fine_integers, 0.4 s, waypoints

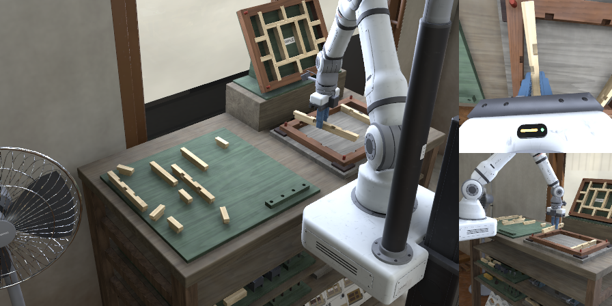R 541 -251 94, -1 1 -100, 17 -99 -1, 15. Camera -490 996 996, 65 -53 -54, -63 -78 1
54110,-25070,9370,-31224,-2639,150,1532

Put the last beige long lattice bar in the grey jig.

53973,-26495,7476,-31410,-86,147,32
